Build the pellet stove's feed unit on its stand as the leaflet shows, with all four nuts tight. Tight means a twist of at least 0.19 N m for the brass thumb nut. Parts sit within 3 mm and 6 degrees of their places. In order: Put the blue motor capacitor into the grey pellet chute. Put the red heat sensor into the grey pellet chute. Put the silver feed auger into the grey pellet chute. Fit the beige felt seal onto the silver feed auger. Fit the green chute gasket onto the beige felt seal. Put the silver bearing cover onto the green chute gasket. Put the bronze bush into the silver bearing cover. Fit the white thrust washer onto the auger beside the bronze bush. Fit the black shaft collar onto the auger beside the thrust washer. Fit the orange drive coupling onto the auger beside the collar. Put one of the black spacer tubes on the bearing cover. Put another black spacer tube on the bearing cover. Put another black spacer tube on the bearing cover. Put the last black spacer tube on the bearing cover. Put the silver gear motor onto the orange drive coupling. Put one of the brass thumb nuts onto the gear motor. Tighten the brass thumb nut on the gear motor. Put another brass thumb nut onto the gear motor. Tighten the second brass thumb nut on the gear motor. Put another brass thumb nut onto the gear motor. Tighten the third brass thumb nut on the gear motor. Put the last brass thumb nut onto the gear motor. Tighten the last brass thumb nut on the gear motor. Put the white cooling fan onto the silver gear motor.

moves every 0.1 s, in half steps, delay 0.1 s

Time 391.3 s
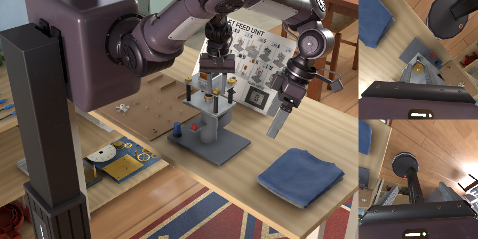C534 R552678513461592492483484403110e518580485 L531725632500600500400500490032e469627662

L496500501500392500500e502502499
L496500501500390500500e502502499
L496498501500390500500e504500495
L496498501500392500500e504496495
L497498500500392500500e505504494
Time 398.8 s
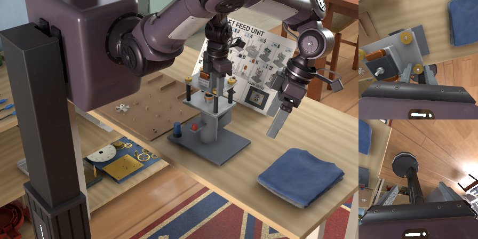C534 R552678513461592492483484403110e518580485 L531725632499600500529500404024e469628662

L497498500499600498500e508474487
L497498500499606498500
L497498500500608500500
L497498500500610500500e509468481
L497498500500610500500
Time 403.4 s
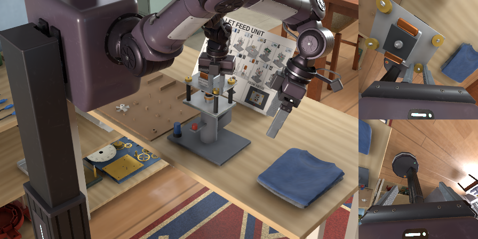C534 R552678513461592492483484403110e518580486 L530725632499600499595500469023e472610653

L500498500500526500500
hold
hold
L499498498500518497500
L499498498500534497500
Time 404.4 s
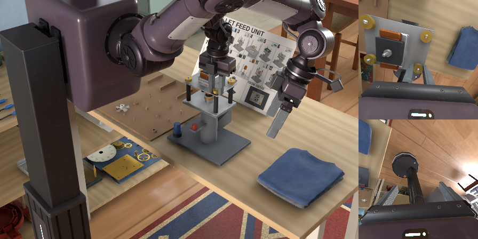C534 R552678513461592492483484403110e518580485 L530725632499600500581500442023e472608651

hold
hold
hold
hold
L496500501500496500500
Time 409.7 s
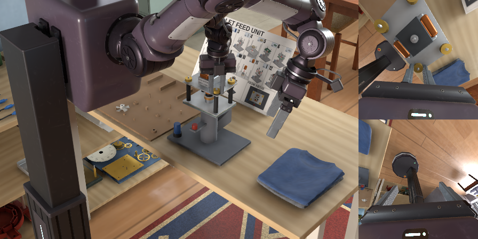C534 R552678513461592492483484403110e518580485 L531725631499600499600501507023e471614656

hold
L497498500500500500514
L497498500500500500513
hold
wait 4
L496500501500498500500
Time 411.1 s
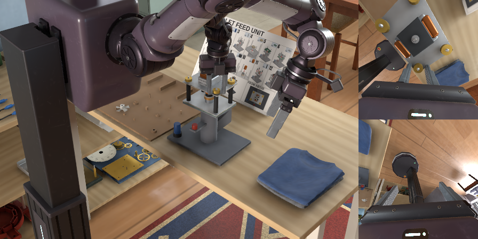C534 R552678513461592492483484403110e518580485 L531725632499600499600501509036e471615656

hold
L496498501500500500464
hold
hold
hold
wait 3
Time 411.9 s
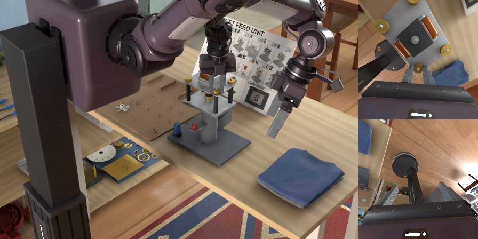C534 R552678513461592492483484403110e518580485 L531725632499600499600501509023e471614656

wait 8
L497500500500504500500
L497500500500512500500
L497500500499518498500
L496498501499520498500
L498498501500494500500
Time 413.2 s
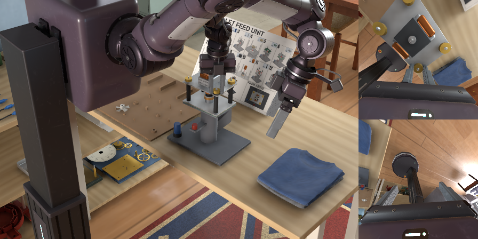C534 R552678513461592492483484403110e518580485 L530725632500600499600500499023e471614656

hold
L497498500
hold
hold
L497498500500500500515
L497498500500500500513
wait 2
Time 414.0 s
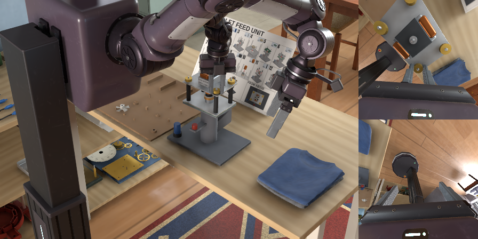C534 R552678513461592492483484403110e518580485 L531725632499600499600501505027e471614656

hold
hold
hold
hold
L496478501500496500500
L496454501500492500500
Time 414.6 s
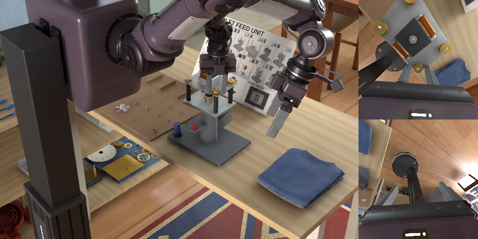C534 R552678513461592492483484403110e518580485 L531723632499600499600501506036e471613656

L495446504500476500500
L492448506500456500496
L486442515500440500500
L479438528500430500500
L462448546500418500506
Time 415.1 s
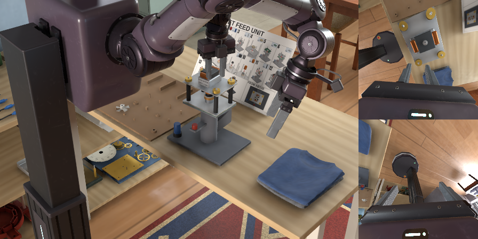C534 R552678513461592492483484403110e518580485 L528708635500600499587501549036e464607661

L444462562500408500500
L432484570500402500500
L429504572500400500500
L427520569500398500500e432524550
L426528565500398500500
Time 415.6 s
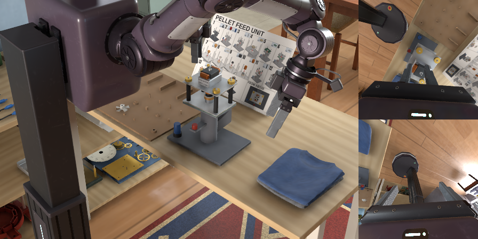C534 R552678513461592492483484403110e518580485 L511705653501600499513501599032e445611677

L427536559500400500500
L427542559501398502500
L426546557501398502500
L426548555500400500500e434534522
L428552553500398500500
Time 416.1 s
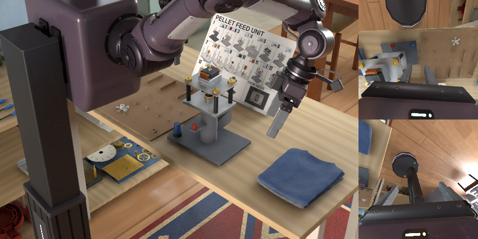C534 R552678513461592492483484403110e518580485 L492717669501600500426500567032e424621687

L431556551500398500500
L430558549500398500500
L430558549500400500500
L430560547500400500500e443528500
L432560546500400500500e452524496
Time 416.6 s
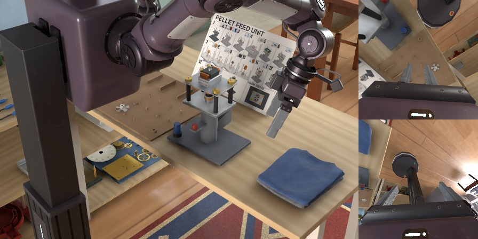C534 R552678513461592492483484403110e518580485 L473733683500600500403500477032e406631689

L433564544501398502500e456528495
L436566542500398500500e464528495
L438568541502400499500
L441570541500400500500
L444570542500402500500
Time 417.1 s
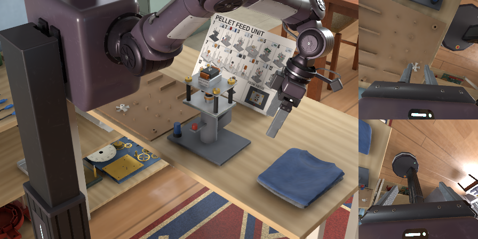C534 R552678513461592492483484403110e518580486 L456752696499600500464500407032e396639687

L449568538500406500500
L456562535502416499500
L465556531502428499500e506522498
L472546523500440500500e516518501
L479534518500454500500
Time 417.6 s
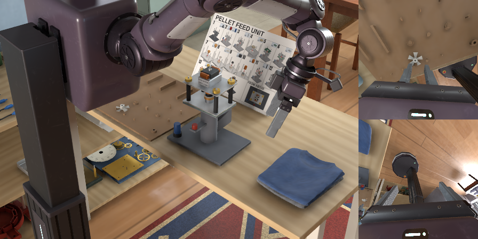C534 R552678513461592492483484403110e518581486 L445769705499600500537500407032e396645686

L487518510500474500500
L495504504
hold
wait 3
L500500497
hold
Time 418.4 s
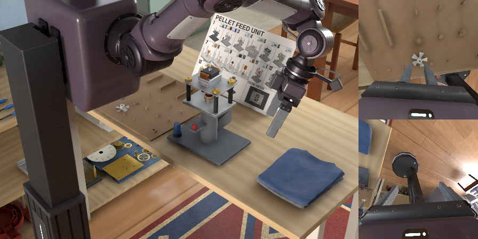C534 R552678513461592492483484403110e518580486 L443771706499600500548500412032e396647686

L500498497
hold
L499498498
hold
L499508498
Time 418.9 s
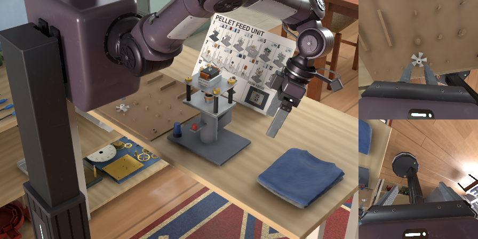C534 R552678513461592492483484403110e518580486 L444771706499600500548500412032e397647686

L502524499
L504536499
L502540499
L500534497502500499500
L499526498
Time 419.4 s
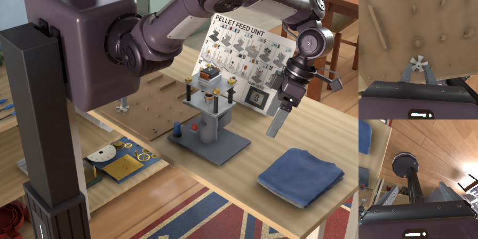C534 R552678513461592492483484403110e518580486 L444780706499600500548500412032e401652686

L499516498
hold
hold
L500498500500500500475
hold
hold
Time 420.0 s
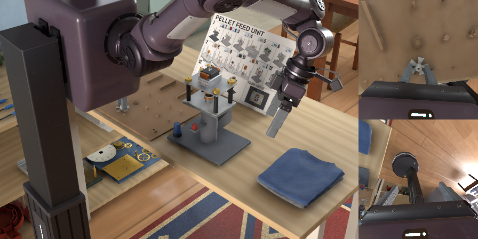C534 R552678513461592492483484403110e518580486 L444782706499600500548500412032e403653685

hold
hold
hold
hold
hold
hold
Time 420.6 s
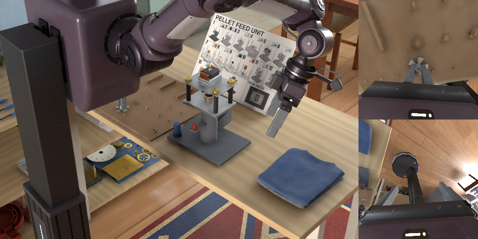C534 R552678513461592492483484403110e518580486 L445782706499600500548500412016e403653685

hold
L497478500
L502454499500504500500
L518434497500516500500
L537426493500526500500e500464507
L559426486500532500500
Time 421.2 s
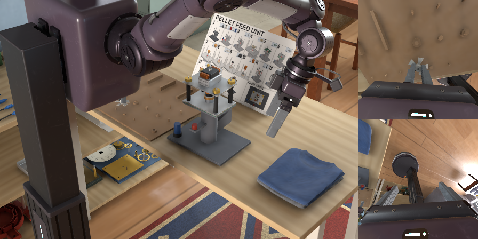C534 R551677513461592492483484403110e518580486 L447772706500600500541500409016e399647686

L573432478500534500500
L580436471498534501500
L579438466498534501500
L577438463500536500500
L572436459500536500500e551476505
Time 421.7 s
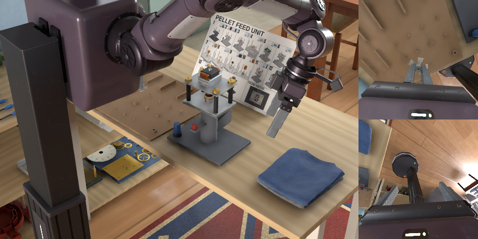C534 R552678513461592492483484403110e518580485 L468754699500600500509500400016e408641688

L571434458500534500500e557472503
L570434453500534500500
L565436450500536500500
L562436449500536500500
L560434446500534500500
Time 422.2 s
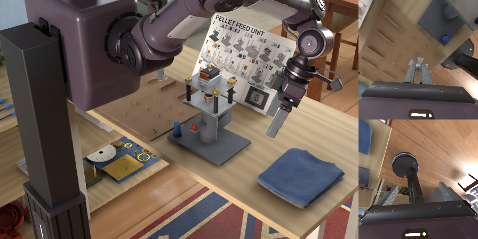C534 R552678513461592492483484403110e518580485 L488736687500600500475500403016e421634688

L557432443500534500500e557464490
L556432441500536500500e561450485
L555434440500536500500e563440478
L552436439500534500500e566444471
L554436438500534500500e562452469
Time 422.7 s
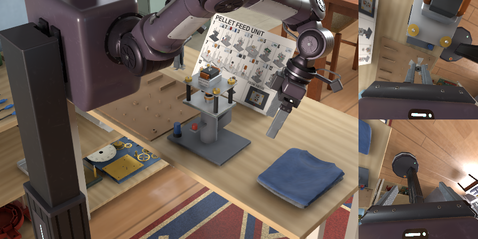C534 R552678513461592492483484403110e518580485 L504718671500600501445501417016e437621683

L551442438500534500500e558452464
L548448440500530500500e559454459
L547460446500528500500e555468460
L544474452500524500500e550482463
L541488465499520498500
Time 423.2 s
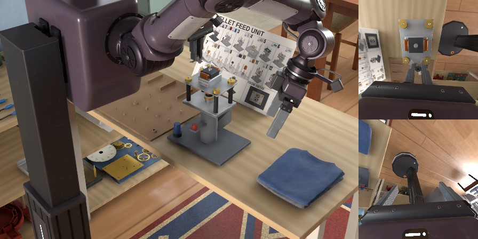C534 R552678513461592492483484403110e518580485 L518705655499600501423500437016e452610673

L537500475499516498500
L525508484500512500500
L517508493500508500500
L508504497
hold
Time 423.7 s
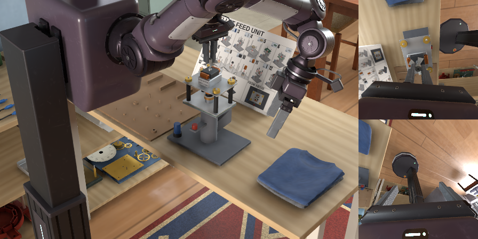C534 R552678513461592492483484403110e518580485 L527705650499600501416500446016e458611669

hold
hold
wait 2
L496500501
L494500502
hold
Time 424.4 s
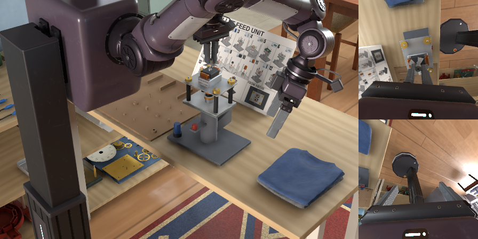C534 R552678513461592492483484403110e518580485 L527705650500600501416500446016e458611669

hold
hold
hold
L496500501499502498500
L496504501
L496508501
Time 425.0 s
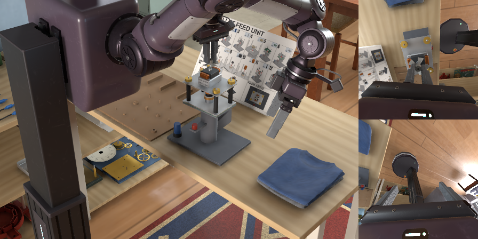C534 R552678513461592492483484403110e518580485 L527706650500600500415500447016e458612669

L497508500
L497508500
L497508500
L497508500
L496510501
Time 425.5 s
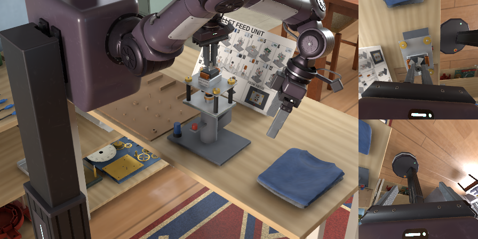C534 R552678513461592492483484403110e518580485 L527708650500600500415500447016e458613669

L496508501
L496508501
L497508500
L496508501
hold
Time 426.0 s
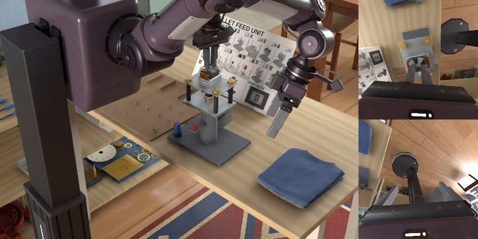C534 R552678513461592492483484403110e518580485 L527710650500600500415500447016e459614669

hold
L498500501
hold
hold
hold
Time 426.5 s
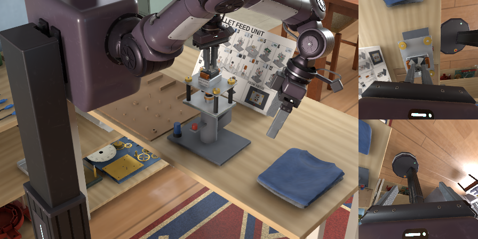C534 R552678513461592492483484403110e518580485 L527710650500600500415500447016e459614669

L497498500
hold
hold
hold
L497498500500500500516
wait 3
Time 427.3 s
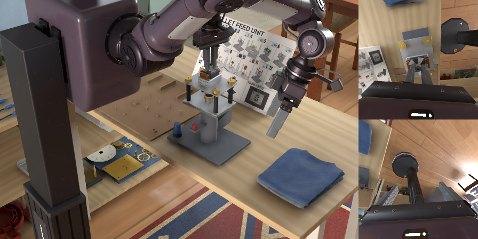C534 R552678513461592492483484403110e518580485 L527710650500600500415500447016e459614669

hold
L496500501
hold
L496494501
L494486502
L494472499
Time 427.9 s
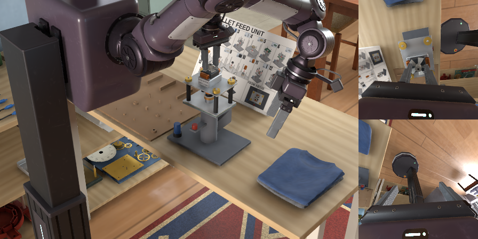C534 R552678513461592492483484403110e518580485 L527709650500600500415500447032e459614669

L494456499
L491442494e491462492
L483434487e488448487
L473436477e483452490
L465440469e478452491
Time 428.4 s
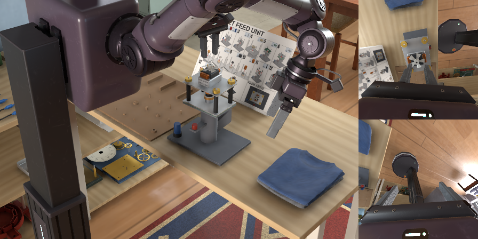C534 R552678513461592492483484403110e518580485 L525695648500600500415500447032e454603668

L457450462e474456492
L452462458e476470498
L457474462e482478499
L469484471e487476492
L480494483e493482490
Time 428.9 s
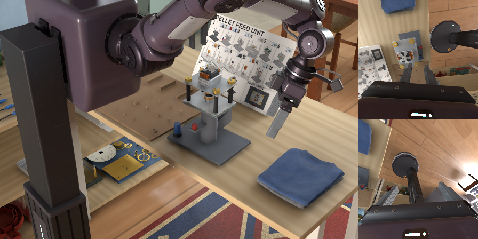C534 R552678513461592492483484403110e518580485 L514685637500600500415501447032e447594667

Le501492494
hold
hold
hold
hold
